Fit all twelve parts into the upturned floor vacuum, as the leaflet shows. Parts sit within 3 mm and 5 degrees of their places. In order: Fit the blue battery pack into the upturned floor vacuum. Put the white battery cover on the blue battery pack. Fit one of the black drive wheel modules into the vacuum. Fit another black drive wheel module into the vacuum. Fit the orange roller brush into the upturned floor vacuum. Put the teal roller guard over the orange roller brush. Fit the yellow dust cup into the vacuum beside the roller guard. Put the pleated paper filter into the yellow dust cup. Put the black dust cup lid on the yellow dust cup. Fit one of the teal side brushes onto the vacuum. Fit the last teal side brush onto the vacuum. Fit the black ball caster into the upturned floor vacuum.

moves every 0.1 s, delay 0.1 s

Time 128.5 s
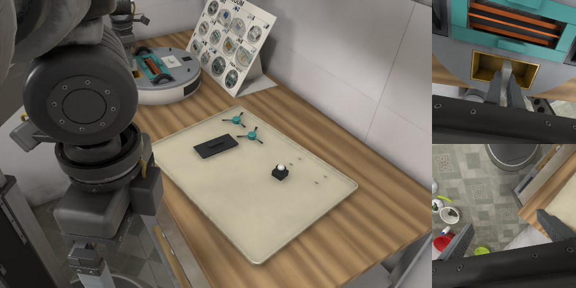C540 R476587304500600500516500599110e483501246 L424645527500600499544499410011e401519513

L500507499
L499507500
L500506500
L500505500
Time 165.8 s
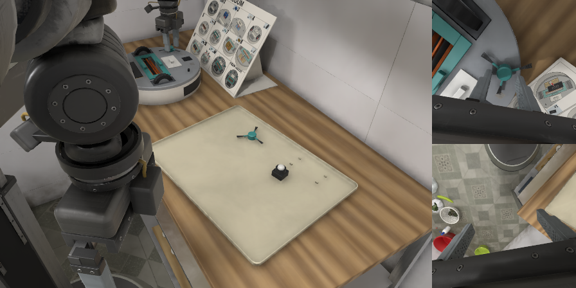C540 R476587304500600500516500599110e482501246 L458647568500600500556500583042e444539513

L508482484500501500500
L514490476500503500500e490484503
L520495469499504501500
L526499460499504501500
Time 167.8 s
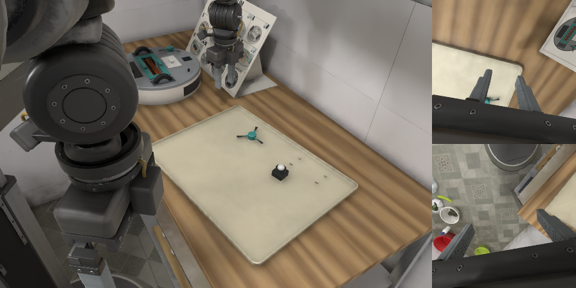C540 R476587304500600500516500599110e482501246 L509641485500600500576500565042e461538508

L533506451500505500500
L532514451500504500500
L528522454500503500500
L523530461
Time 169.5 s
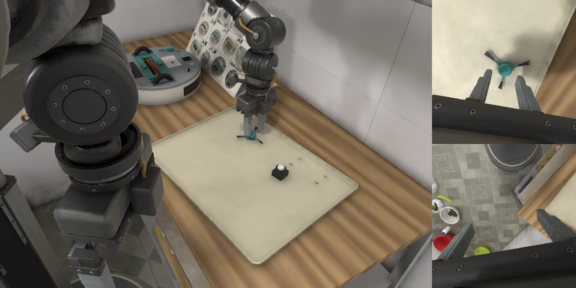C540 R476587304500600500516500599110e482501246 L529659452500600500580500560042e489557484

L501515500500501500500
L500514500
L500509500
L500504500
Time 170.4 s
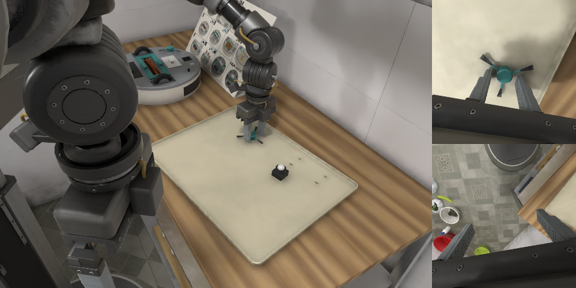C540 R476587304500600500516500599110e482501246 L530666452500600500581500559042e490560481

L500500500500500500460
hold
hold
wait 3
L500496500
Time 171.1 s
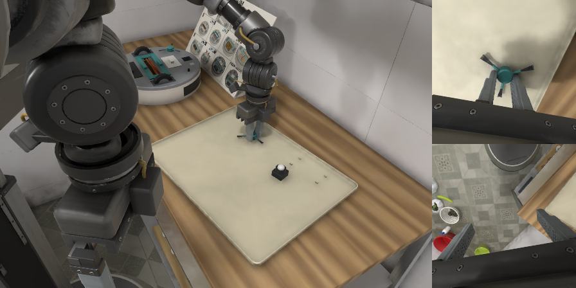C540 R476587304500600500516500599110e482501246 L530666452500600500581500559025e490560481

L499491500
L499482501
L497475502500499500500
L494472508500498500500
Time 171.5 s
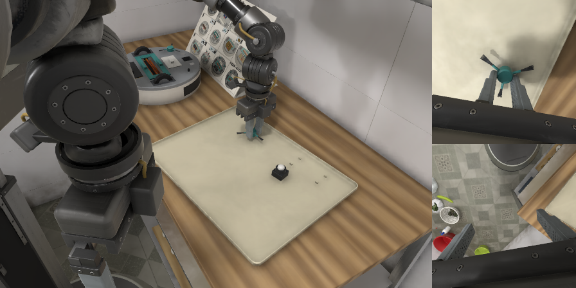C540 R476587304500600500516500599110e482501246 L530661452500600500581500559025e489558483

L488475515500497500500
L481480525500495500500
L475484532500493500500
L468486539500492501500e467480530
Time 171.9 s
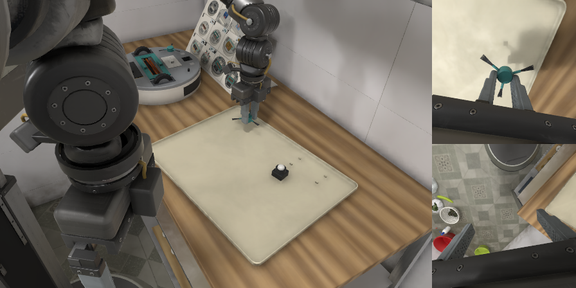C540 R476587304500600500516500599110e482501246 L524652459501600500578499563025e484552490

L465486543499491501500
L464485545499490500500
L465485546500490500500
L465485547500490500500
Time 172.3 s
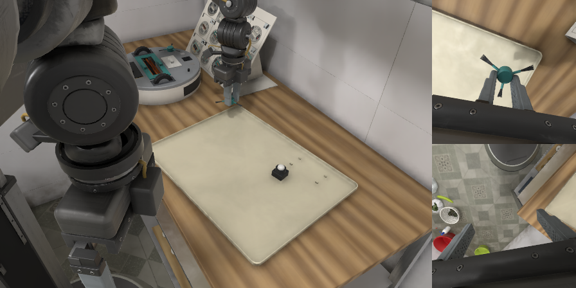C540 R476587304500600500516500599110e483501246 L511647475500600499569500572025e470545502

L464486549500490500500
L464487550500491500500
L464489549500492500500
L466491549500494501500
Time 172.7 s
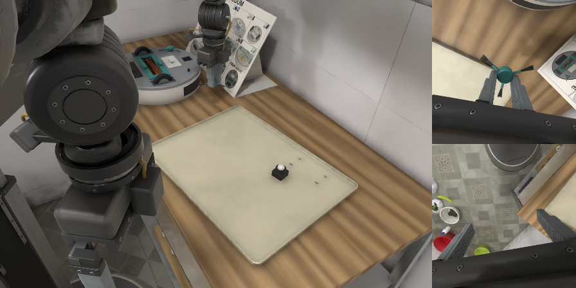C540 R476587304500600500516500599110e483501246 L498642494500600500560500580025e454536510

L466494550500496501500
L470496548500498500500
L471499545
L477500538
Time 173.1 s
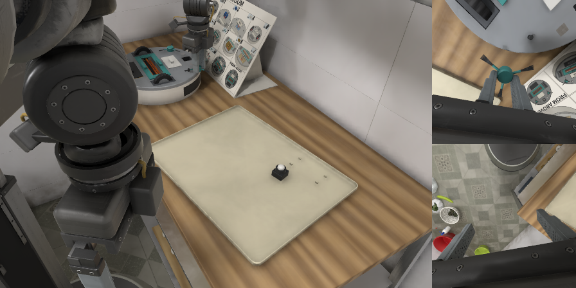C540 R476587304500600500516500599110e483501246 L486639512500600499556500583025e441529514

L481503532
L487507524
L492512516
L496514508
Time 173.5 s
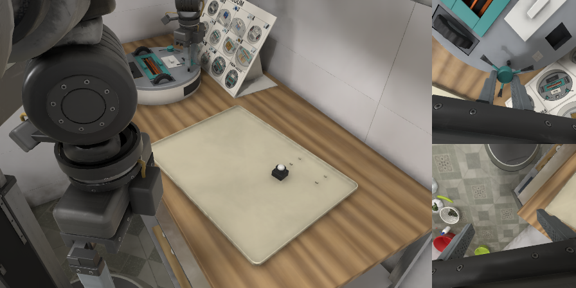C540 R476587304500600500516500599110e483501246 L479641524500600499556500583025e437526515

L498511503
L499506500
hold
L500500499
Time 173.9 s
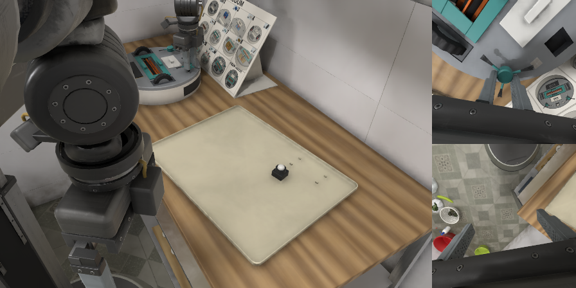C540 R476587304500600500516500599110e483501246 L478645525500600500556500583025e439528514

hold
hold
L500500501500501500500
L499500501
L499500501
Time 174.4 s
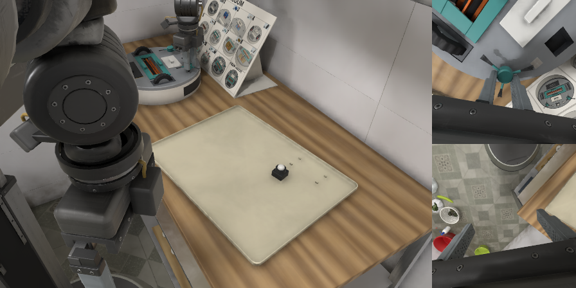C540 R476587304500600500516500599110e483501246 L478645525500600500556500583025e439528514

L499501501
L500502500
L500503500
L500503500
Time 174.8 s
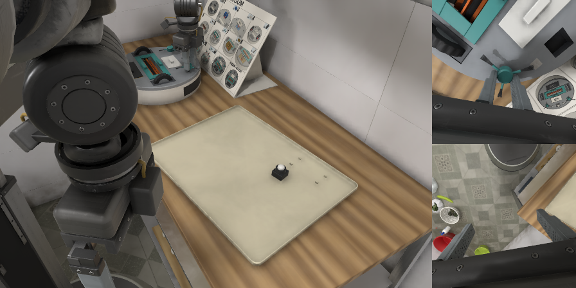C540 R476587304500600500516500599110e483501246 L478646526500600500556500583025e439528514

L499504500
L499504500
L500503500
hold
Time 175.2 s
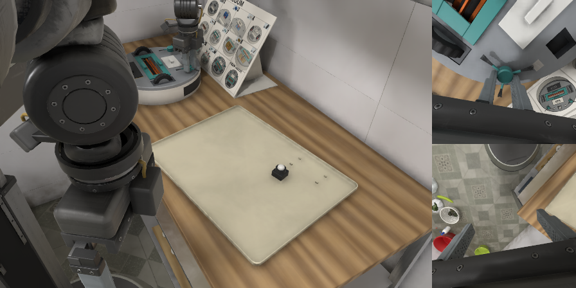C540 R476587304500600500516500599110e483501246 L478647526500600500556500583025e440529514

hold
hold
L500501499
hold
L500503499
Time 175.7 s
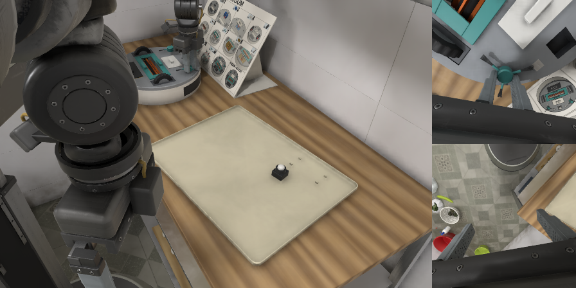C540 R476587304500600500516500599110e483501246 L478648526500600500556500583025e440529514

L500504500
L500505500
L499505500
L499507500
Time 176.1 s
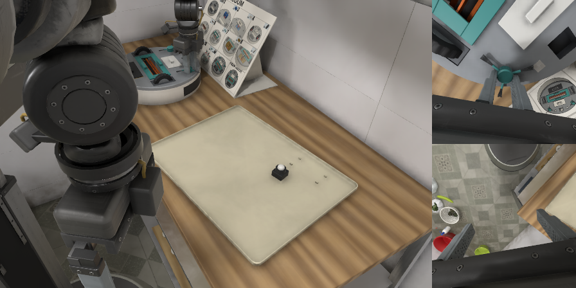C540 R476587304500600500516500599110e483501246 L478649526500600500556500583025e441530514

L499509500
L500510500
hold
hold
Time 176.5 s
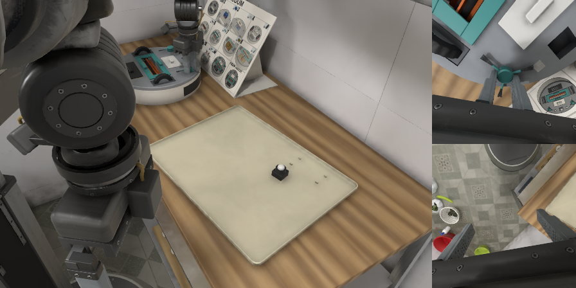C540 R476587303500600501516499599110e483501246 L478649526500600500556500583025e441530514

hold
L500506500
L499503500
L499500500
L499497500
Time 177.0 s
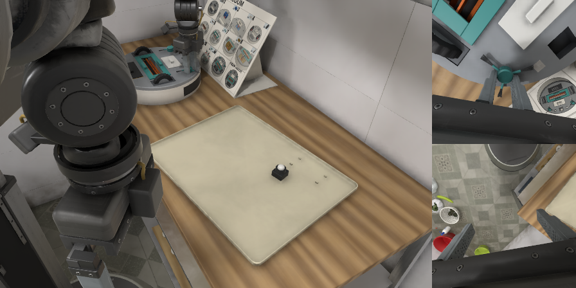C540 R476587304500600500516500599110e483501246 L478649526500600500556500583025e441530514

hold
hold
hold
hold
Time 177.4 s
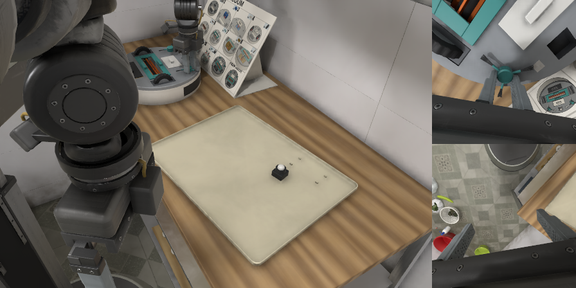C540 R476587304500600500516500599110e483501246 L478648526500600500556500583025e440530514

hold
L500501500
L501503500
L501505500
L501505500
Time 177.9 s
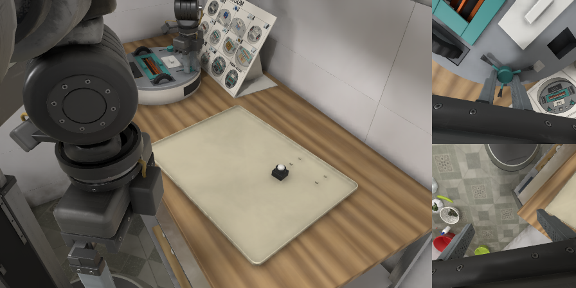C540 R476587304500600500516500599110e483501246 L478649526500600500556500583025e441530514

L500502500
L501500500
hold
hold
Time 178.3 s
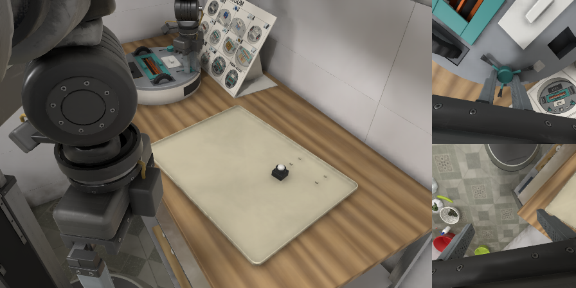C540 R476587304500600500516500599110e483501246 L478649526500600500556500583025e441530514

hold
L500500500500500499518
hold
hold
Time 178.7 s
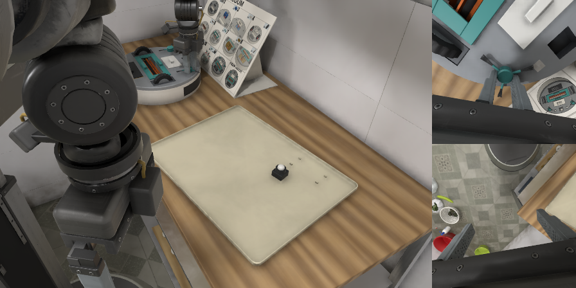C540 R476587304500600500516500599110e483501246 L478649526501600500556500583030e441530514

hold
hold
hold
L500495499
L500491499
